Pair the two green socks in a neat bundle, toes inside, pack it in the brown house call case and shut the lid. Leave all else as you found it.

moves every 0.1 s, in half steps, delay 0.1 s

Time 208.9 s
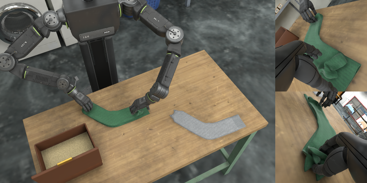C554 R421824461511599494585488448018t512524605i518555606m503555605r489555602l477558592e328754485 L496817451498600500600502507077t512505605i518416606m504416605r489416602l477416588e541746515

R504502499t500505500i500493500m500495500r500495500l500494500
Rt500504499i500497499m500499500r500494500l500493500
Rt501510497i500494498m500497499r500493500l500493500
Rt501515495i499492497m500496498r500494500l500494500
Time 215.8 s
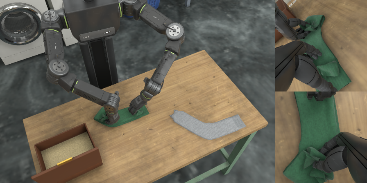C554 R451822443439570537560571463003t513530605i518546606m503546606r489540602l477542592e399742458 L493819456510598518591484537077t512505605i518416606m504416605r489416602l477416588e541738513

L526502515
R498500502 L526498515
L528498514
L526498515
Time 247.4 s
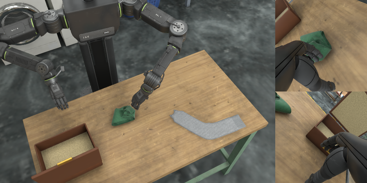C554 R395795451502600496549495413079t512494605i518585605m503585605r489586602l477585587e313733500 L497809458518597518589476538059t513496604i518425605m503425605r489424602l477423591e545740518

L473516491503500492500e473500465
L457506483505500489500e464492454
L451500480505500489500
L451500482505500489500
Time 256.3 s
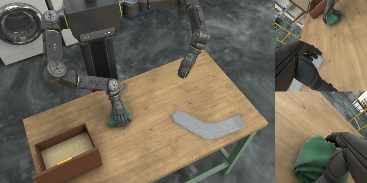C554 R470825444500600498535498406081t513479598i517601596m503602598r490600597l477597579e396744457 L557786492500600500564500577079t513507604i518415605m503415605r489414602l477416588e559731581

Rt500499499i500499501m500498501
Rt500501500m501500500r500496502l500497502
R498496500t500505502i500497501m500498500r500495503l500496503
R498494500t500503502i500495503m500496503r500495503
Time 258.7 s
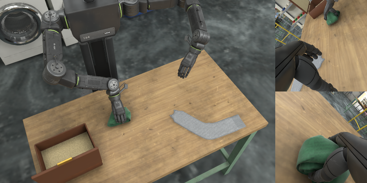C554 R470824444501600498535498406051t513509604i517571605m504574605r489568602l477570592e395743457 L557786492500600500564500577079t513507604i518415605m503415605r489414602l477416588e559731580

Rt500501500l500498500
Rt500499500r500501500l500501500
Rt500497500i501502500m500501500r500505500l500504500
Rt500495500i501504500m500502500r500508500l500508500
Rr500507500
Ri500502500
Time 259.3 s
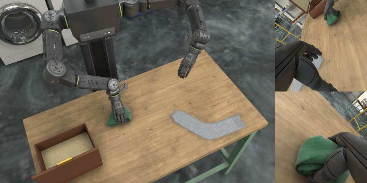C554 R469824444501600498535498406054t513506604i518573605m504573605r489571602l476573592e395743457 L557786492500600500564500577079t513507604i518415605m503415605r489414602l477416588e559731581

hold
R498496502
R498494502
R498488502
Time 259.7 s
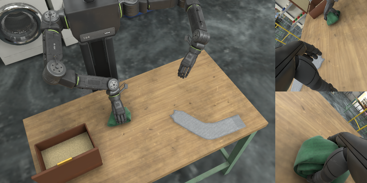C554 R470824444501600498535498406058t513504604i518575605m504574605r489575602l476576591e395743457 L557786492500600500564500577079t513507604i518415605m503415605r489414602l477416588e559731580

R498482502
R498474502
R496468502
R496464501
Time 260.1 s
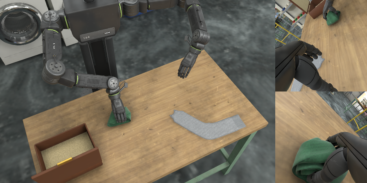C554 R470821444501600498535498406058t513504604i518575605m504574605r489575602l476576591e395741456 L557786492500600500564500577079t513507604i518415605m503415605r489414602l477416588e559731580

R496464501
R498472500
hold
hold
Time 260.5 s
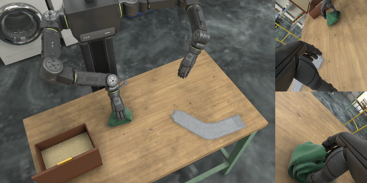C554 R469815444501600498535498406058t513504604i518575605m504574605r489575602l476576591e394738456 L557786492500600500564500577079t513507604i518415605m503415605r489414602l477416588e559731580

hold
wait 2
R498488502t500499500i500501500m500502500r500501500l500502499
R498476502t500497500i500503500m500504500r500503500l500503499
R498454502t500497500i500503500
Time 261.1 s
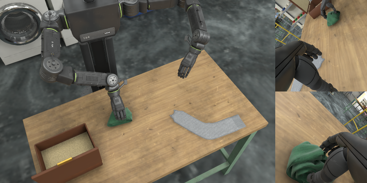C554 R469814444501600498535498406059t513503604i518575605m504575605r489576602l476577591e394737456 L557786492500600500564500577079t513507604i518415605m503415605r489414602l477416588e559731580

R498438502
R498424500
R498422500
R498442500
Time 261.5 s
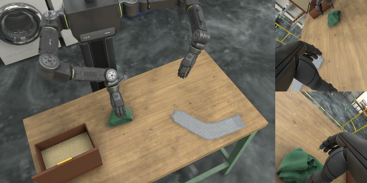C554 R470804444501600498535498406064t513501604i518578605m504578605r489578602l476579590e392731455 L557786492500600500564500577079t513507604i518415605m503415605r489414602l477416588e559731581

hold
hold
hold
hold
hold
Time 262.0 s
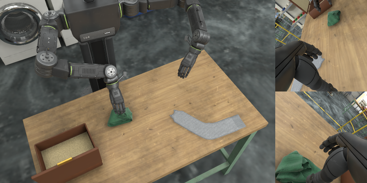C554 R470798444501600498535498406064t513501604i518578605m504578605r489578602l476579590e391727455 L557786492500600500564500577079t513507604i518415605m503415605r489414602l477416588e559731580

R499500504502500500500
R497502506504502499500
R498506514510502499500e502500500
R497512523518504500500e502496500
R498518534528506498500e502496500
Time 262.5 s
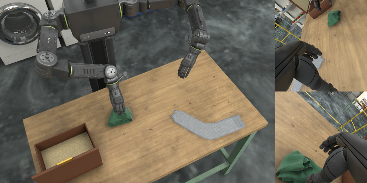C554 R470799445501600501534501406064t513501604i518578605m504578605r489578602l476579590e391727455 L557786492500600500564500577079t513507604i518415605m503415605r489414602l477416588e559731580

R498522547538510497500e504500499 Le501498496
R501522556546514494500e500500500
R505518566554518493500e502500500 Le501502496
R510512575561522490500e502500500 Le501502496
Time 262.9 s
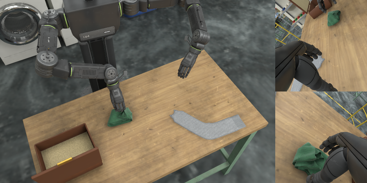C554 R470803453503598521529519406064t513501604i518578605m504578605r489578602l476579590e391727455 L557786492500600500564500577079t513507604i518415605m503415605r489414602l477416588e559730580

R515504585569526487500e502502500 Le502504498
R524492588575530484500e502502500 Le500506498
R534478588581538483500e502502500 Le502504498
R543462583584544481500e504500501
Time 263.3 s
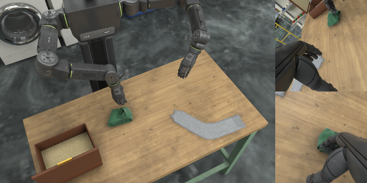C554 R473804468515582555518553417064t513501604i518578605m504578605r489578602l476579590e392727455 L557786492500600500564500577079t513507604i518415605m503415605r489414602l477416588e559730580

R556446573588552478500e502502502
R566432556590560476500e502504500 Le500500498
R575422533590570476500e500506500 Le502500500
R579414506590578478500e500506500 Le502498500
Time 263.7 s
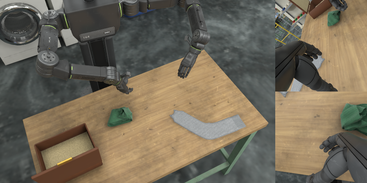C554 R483795482544542579507586450064t513501604i518578605m504578605r489578602l476579590e392727455 L557786492500600500564500577079t513507604i518415605m503415605r489414602l477416588e559731580

R582414477590584482500e502506500 Le502500498
R578418450591590484500e502506500 Le502500498
R570430420589596488500e502506500 Le502500498
R557446396586600495500e500506500 Le502500498
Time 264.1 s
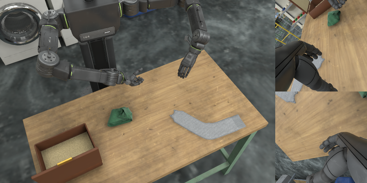C554 R499779480581496558505600500064t513501604i518578605m504578605r489578602l476579590e393727455 L557786492500600500564500577079t513507604i518415605m503415605r489414602l477416588e559731580

R539468378585604501500e500506500 Le502500498
R520492372584604509500e500506500
R500516373585602515500
R481536382583598521500e502506500
